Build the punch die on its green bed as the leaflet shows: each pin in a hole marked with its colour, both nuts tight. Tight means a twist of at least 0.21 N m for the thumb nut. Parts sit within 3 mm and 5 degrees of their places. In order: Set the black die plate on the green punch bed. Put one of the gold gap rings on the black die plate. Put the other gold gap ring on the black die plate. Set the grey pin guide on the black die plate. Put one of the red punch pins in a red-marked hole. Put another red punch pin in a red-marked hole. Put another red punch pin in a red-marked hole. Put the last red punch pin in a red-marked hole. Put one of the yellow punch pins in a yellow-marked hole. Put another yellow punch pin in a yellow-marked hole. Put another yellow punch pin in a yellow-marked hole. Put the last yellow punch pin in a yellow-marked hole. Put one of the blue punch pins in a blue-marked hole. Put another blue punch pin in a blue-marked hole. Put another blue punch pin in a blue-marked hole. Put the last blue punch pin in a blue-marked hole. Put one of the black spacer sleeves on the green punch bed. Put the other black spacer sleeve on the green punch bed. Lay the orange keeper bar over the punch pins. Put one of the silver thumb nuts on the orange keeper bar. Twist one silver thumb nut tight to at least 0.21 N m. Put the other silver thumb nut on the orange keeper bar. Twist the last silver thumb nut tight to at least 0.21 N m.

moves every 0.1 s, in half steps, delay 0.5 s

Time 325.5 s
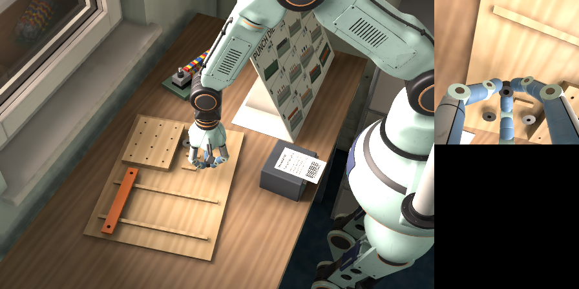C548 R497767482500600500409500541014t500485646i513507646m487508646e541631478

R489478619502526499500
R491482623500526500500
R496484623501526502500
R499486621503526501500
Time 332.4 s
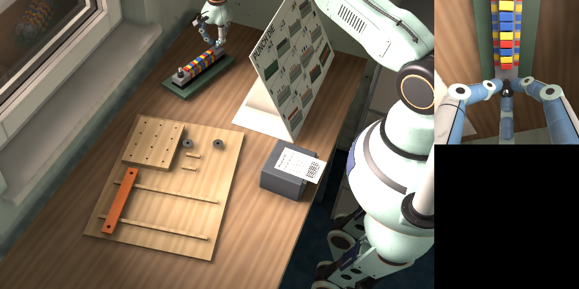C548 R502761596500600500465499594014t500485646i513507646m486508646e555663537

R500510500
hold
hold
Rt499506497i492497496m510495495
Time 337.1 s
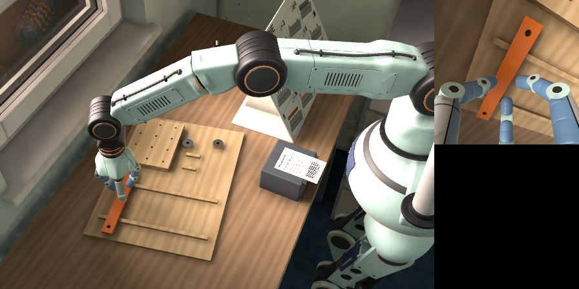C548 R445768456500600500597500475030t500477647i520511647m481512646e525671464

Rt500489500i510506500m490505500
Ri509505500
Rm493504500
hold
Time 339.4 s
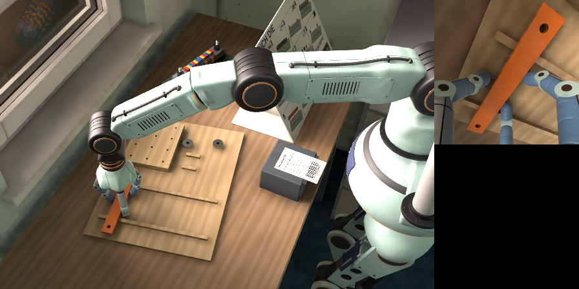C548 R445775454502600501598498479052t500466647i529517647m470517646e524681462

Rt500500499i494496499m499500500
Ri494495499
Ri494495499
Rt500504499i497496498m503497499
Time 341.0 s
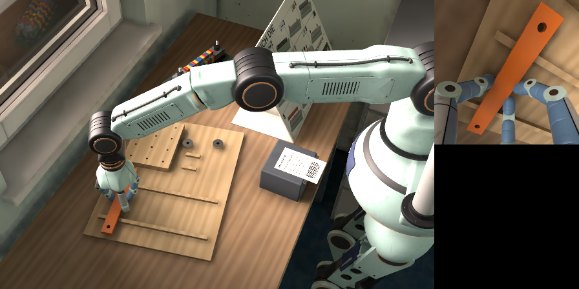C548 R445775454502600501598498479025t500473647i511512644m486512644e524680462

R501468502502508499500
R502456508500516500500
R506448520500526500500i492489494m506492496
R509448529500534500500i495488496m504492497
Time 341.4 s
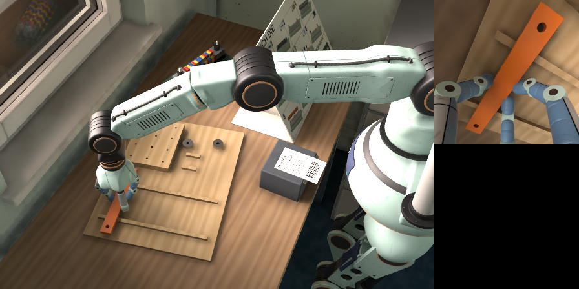C548 R445775454502600501598498479025t500472647i511510644m485511644e524680462

R513452536500536500500
R515462540500536500500
R516468542502538499500
R516472542501538497500i496487495m504491497
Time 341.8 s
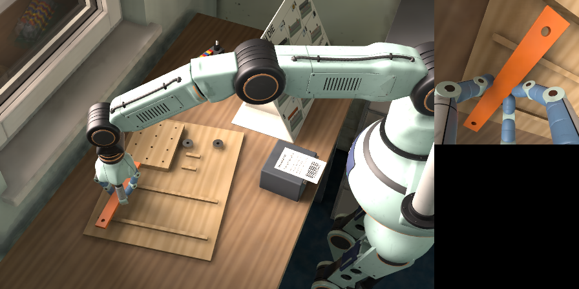C548 R445770455502600501596498473022t500473647i508511642m489510642e524675463

R515474540501538497500
R514476543502538499500
R513480541500536500500
R515482540500538500500i496486495
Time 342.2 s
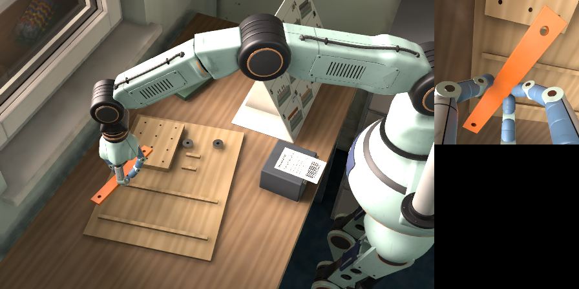C548 R448759463502600500584498446021t500472647i508511643m489510642e526664467

R515482540502538499500m503490497
R514484538502536499500
R515486540501538497500
R514486538501538497500
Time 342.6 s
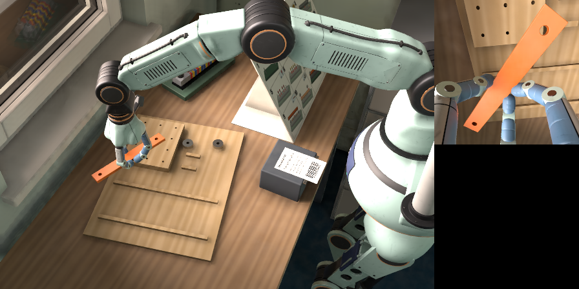C548 R451754472503600500566498425021t500472647i508511643m489510643e528657472

R514486538502536499500i497485495m502490496
R513488536502536499500
R514488538502538499500
R513488536502538499500
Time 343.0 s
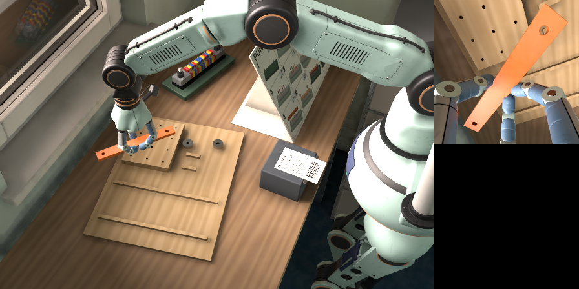C548 R454751481503600499542498409021t500472647i508510643m489510643e530652477

R513488536502538499500t500520492i498486495m501491497
R513490536501536497500
R513490536501536497500
R513490536502538499500
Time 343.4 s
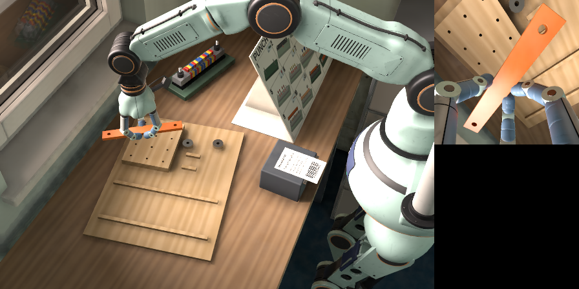C548 R457749489504600499515498401021t500472647i508510643m489509642e532648481

R513490536504538498500m500491498
R511492528502530499500
R505496513
Ri499485496
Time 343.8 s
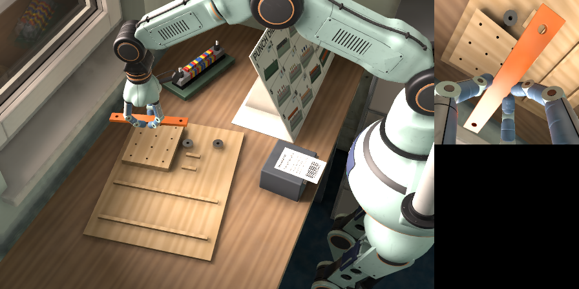C548 R460747497505600498487498401021t500472647i509510643m489509642e533646485

hold
hold
R506496515501516497500
R512494530501532497500i499485496m499491499
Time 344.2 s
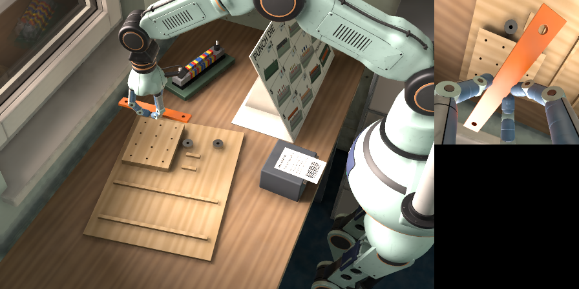C548 R462746503505600498465500406021t500471647i508510643m489509642e535644489

R514492538502538499500
R513492536502538499500
R515492535504538498500
R513492536503536496500
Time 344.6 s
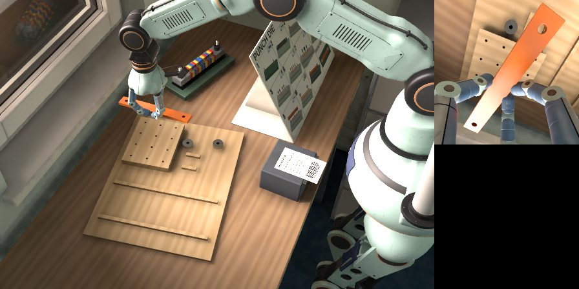C548 R462746504505600498462500407021t500471647i509509643m489509642e535644489

R513492536501536497500m499490498
R514494538502538499500
R514494538504538498500
R513494536503536496500
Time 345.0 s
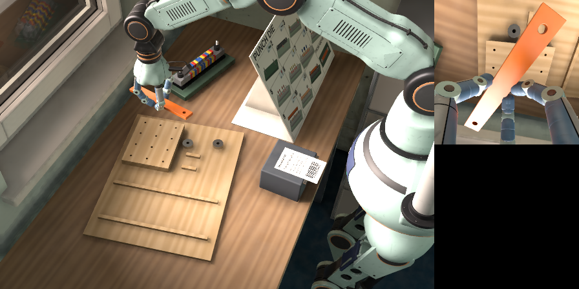C548 R465745512505600497438501422022t500471647i509509643m488509643e536644493

R514494538501536497500
R514494538502536499500
R514494538504538498500
R514494538503538496500
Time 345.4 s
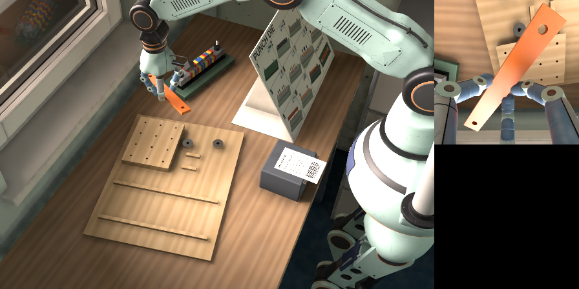C548 R468744520506600497419503442022t500471647i509509643m488509643e538643497

R513494541503538496500t500521491i500486496m498489498
R514496543504536498500
R517496543504536498500
R517496543503538496500
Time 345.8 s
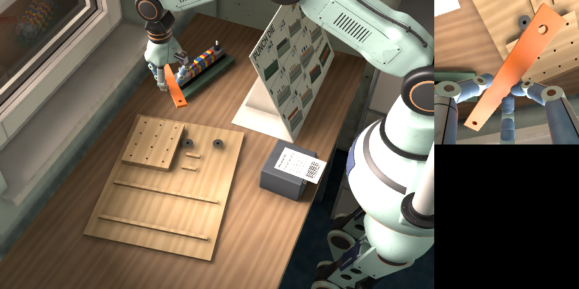C548 R471743528506600496406505467022t500471647i509509643m488509643e539643502

R517496543503538496500
R515498544504538498500
R516498546502536499500
R517498548501536497500
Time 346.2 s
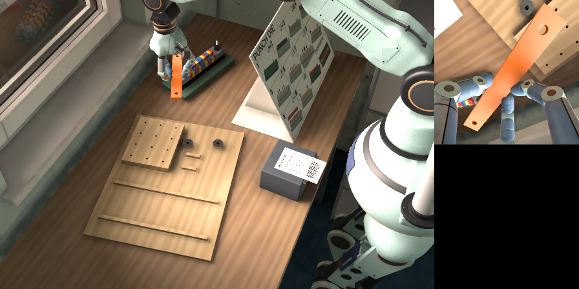C548 R474742537507600496400507494022t500471647i509509643m488509643e541644506

R519500551503536496500
R520500553503538496500
R520502553504536498500
R518506550504532498500
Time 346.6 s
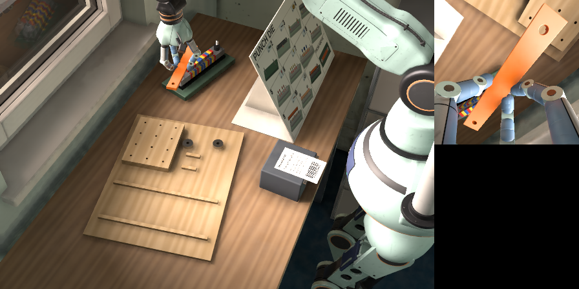C548 R477742547508600495403508523022t500471647i509509643m488509643e542646511

R514510543504526498500
R509512529501518497500
R506506515501510497500
R502502504
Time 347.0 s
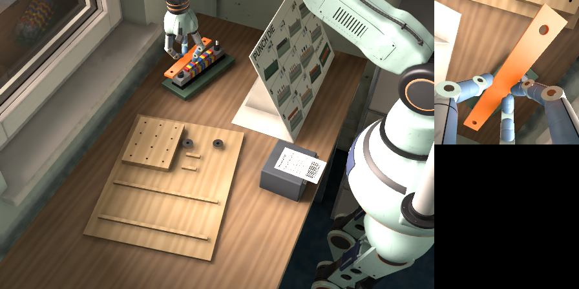C548 R481742558508599494413510549022t500471647i509509643m488509643e544649517

R501498497501500502500
hold
R500496500
hold
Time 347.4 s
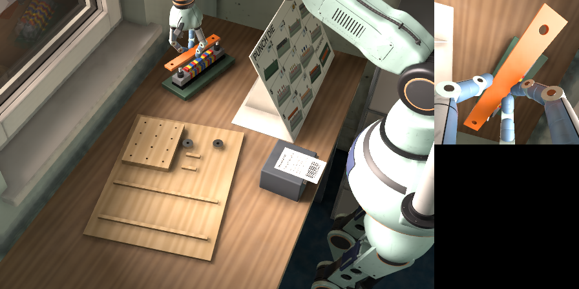C548 R484745566509599494423511563022t500471647i509509643m488509643e545654522

B500495500
B500487500
B499479500
B499474500
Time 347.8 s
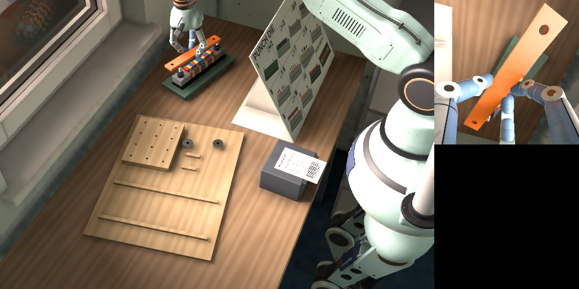C548 R484745566508600494424510564022t500471647i509509643m488509643e545654522

Ri501487497 B499473500
B499477500
B499485500
hold
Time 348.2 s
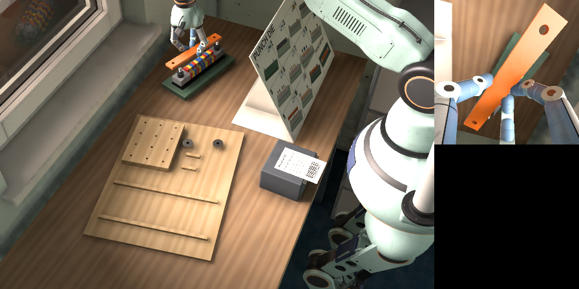C548 R485745569508600495423510564022t500471647i509509643m488509643e546654524

hold
hold
hold
hold
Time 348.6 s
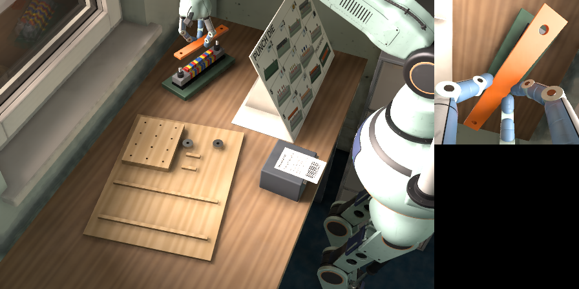C548 R490745579508600494423510564022t500471647i509509643m488509643e551654534

hold
hold
R501498497
R503498489
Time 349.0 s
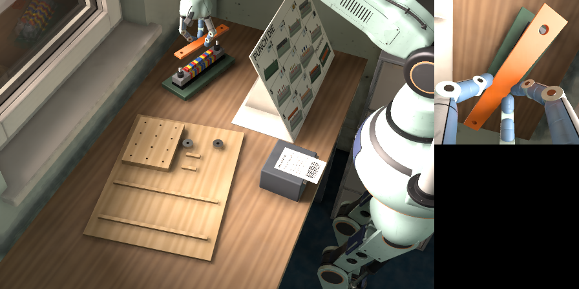C548 R490745579508600494423510564022t500471647i509509643m488509643e551654535

R509500479
R513516470
R516534466
R512538475
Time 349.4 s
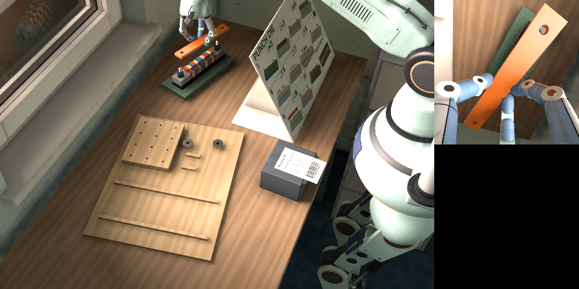C548 R490745579508600494423510564022t500471647i509509643m488509643e551654535

R506532486
R503518494
hold
hold
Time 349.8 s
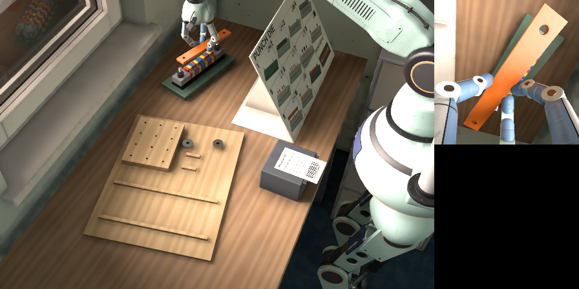C548 R492748574508600494423510564022t500471647i509509643m488509643e552650533

hold
R500496500
R500494500
R500490500
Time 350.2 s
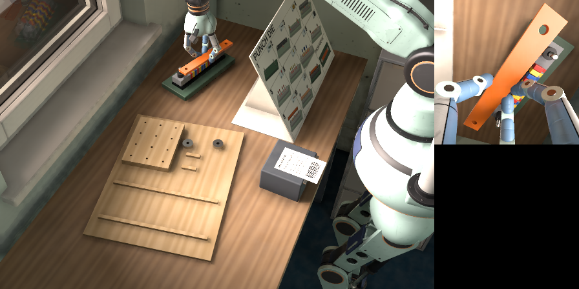C548 R493754571508600494423510564022t500471647i509509643m488509643e551650532

R500488500
R500482500500506500500
R498478501500512500500
R498476505503522501500
R498478508504530503500
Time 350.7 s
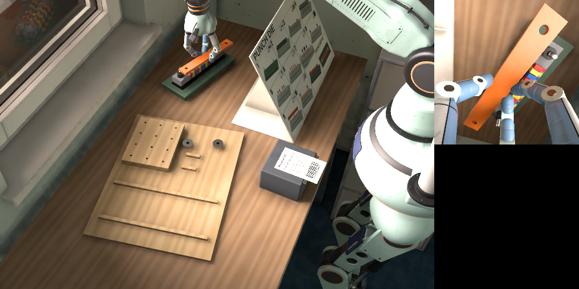C548 R493753571508600494423510564022t500471647i509509643m488509643e551650532

R497482511504534503500
R495484512503536501500
R496486514503538501500
R496488514504538503500
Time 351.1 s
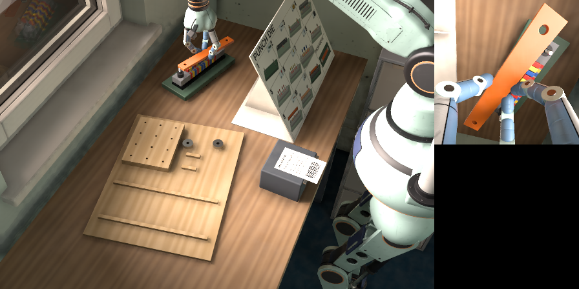C548 R493750572508600494428509568022t500471647i509509643m488509643e552648532

R494490514504538503500
R494490514504536503500
R495492512502536504500
R495492512502538504500
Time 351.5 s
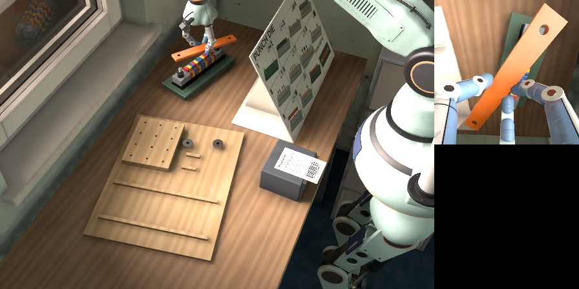C548 R492746574505600495448507585022t500471647i509509643m488509643e553646532

R496492514502536504500
R496494514502536504500
R496494514502538504500
R496494514502538504500
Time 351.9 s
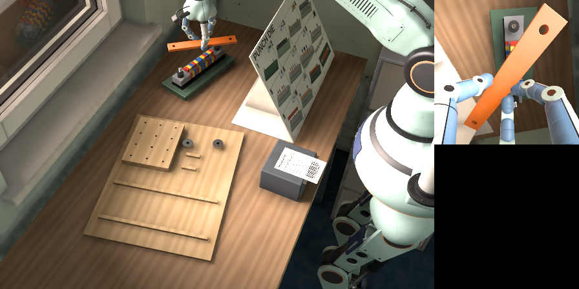C548 R491745577501600497474504596022t500471647i509509643m488509643e554646533

R496494514500538504500t500522490m500490497
R495494512499536503500
R495496512499536503500
R495496512500538504500
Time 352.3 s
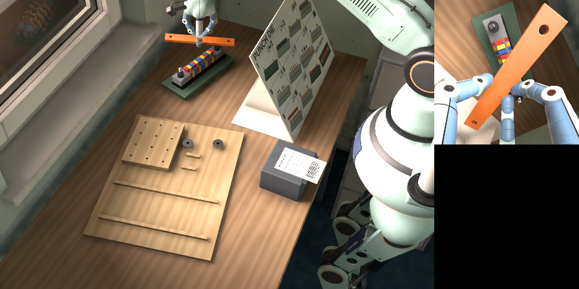C548 R490744580498600498498502600022t500471647i509509643m488509643e554646534

R495496512500538504500
R496496514500536504500
R496498514497536504500
R497496511497536504500
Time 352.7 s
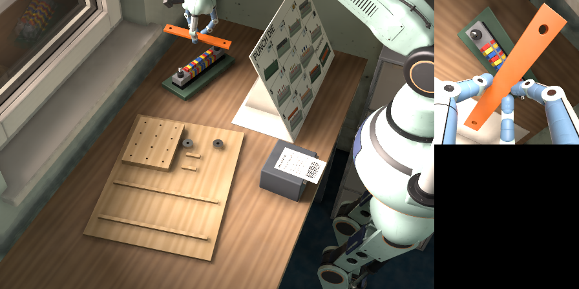C548 R488743583495600499529503596022t500471647i509510643m488509643e555646535

R496496514498538505500
R496496514498538505500
R496498514498538505500
R495498512498536505500
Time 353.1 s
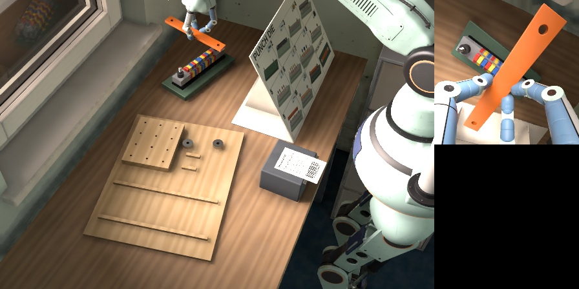C548 R487743585492600500552504585022t500471647i509510643m488509643e555647536

R495498512497536504500
R495498512496536505500
R496498514497536506500
R496498514497536506500
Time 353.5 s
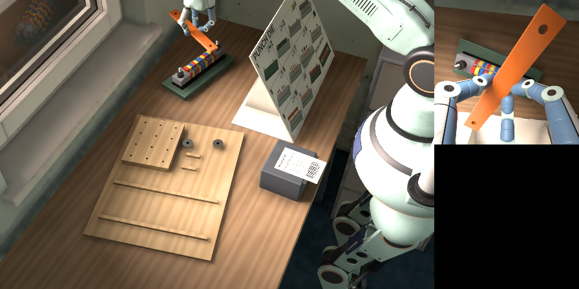C548 R486742589488599501576508565022t500471647i509510643m488509643e556648537

R494498514496538505500
R494498514496536505500
R495500516497536506500
R495500516495538507500
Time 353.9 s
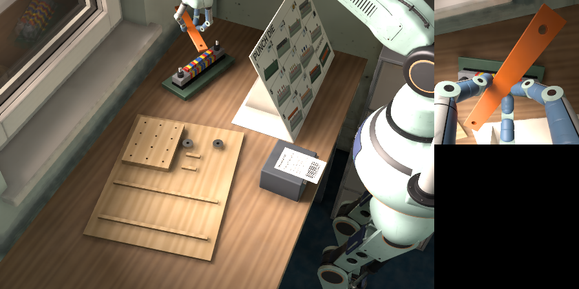C548 R485742591485599502590512542022t500471647i509510643m488509643e556649538

R495502516494538506500
R495504516494536506500
R492506515495534507500
R494508514497532506500
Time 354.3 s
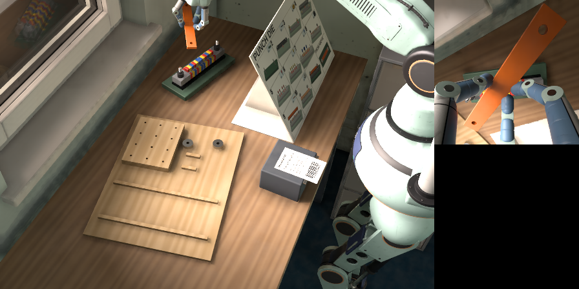C548 R483743595482598504597517515022t500471647i509510643m488509643e556650540

R497508511496526505500
R498506505497518504500
R499504503499510503500
hold
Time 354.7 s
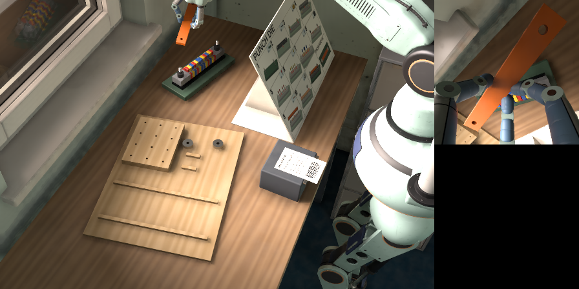C548 R482743598480598504597521490022t500471647i509510643m488509643e557653541

R500498500500500500500
hold
hold
hold
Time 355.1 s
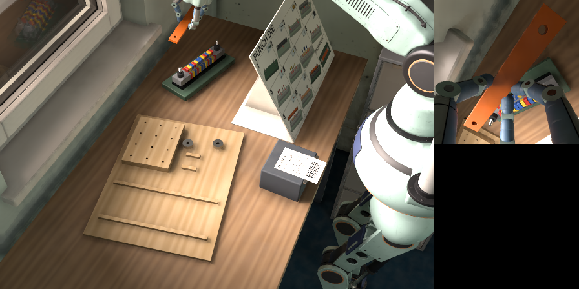C548 R481746600477597506592524470022t500471647i509510643m488509643e557655542

B499504498
B497510494
R501496497 B495517489
B493523485
B492528482
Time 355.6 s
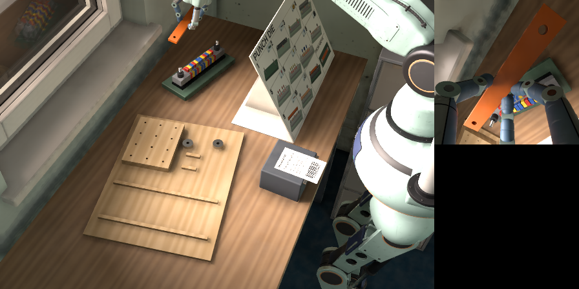C548 R481746600477597506592524469022t500471647i509510643m488509643e557655543

B491532480
B491533478
B491534478
B491533479
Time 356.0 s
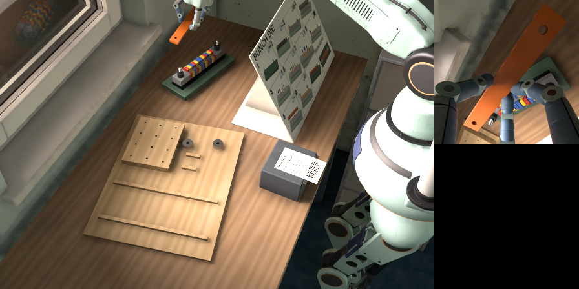C548 R483746599477597506592524468022t500471647i509510643m488509643e557655540

B492530481
B493527482
B494521486
B495515490
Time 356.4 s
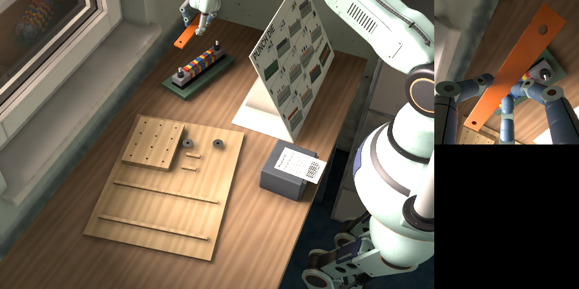C548 R487746594477597507590524463022t500471647i509510643m488509643e559655530

B498508495
B500503498
B501505497
B501512492
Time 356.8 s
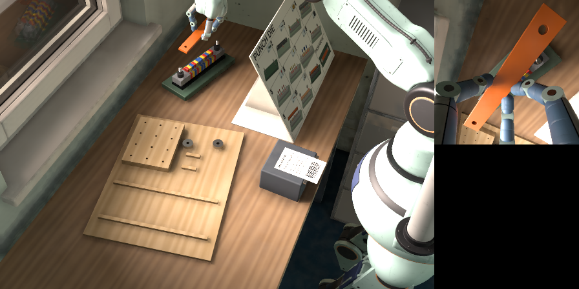C548 R493746587478597509587524457022t500471647i509510643m488509643e560655520

B502520488
B503525485
B504529482
B504533479
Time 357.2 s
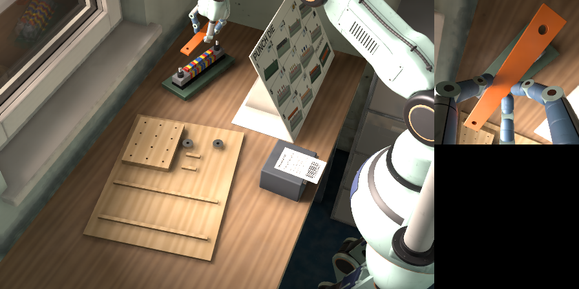C548 R494746585478597509586524455022t500471647i509510643m488509643e560655517

B504534478
B505535478
B505533480
B504530481
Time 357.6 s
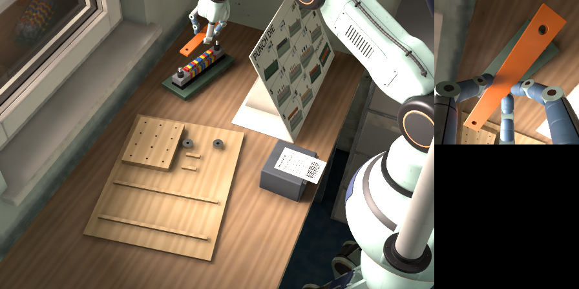C548 R494746583478597510585524453022t500471647i509510643m488509643e557655513

B503527483
B503522486
B502516490
B501509494
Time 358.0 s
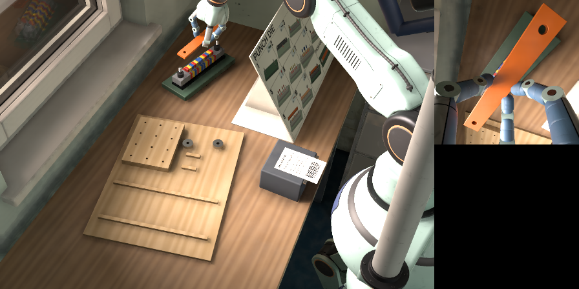C548 R494746580479597511582524447022t500471647i509510643m488509643e552655505

hold
hold
hold
hold
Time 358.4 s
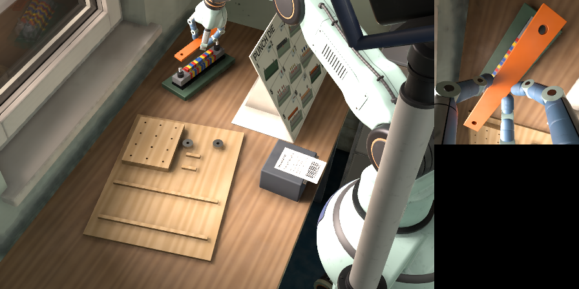C548 R493746577480597512579524443022t500471647i509510643m488509643e547655499

hold
R507492504
R517492511
R526504516
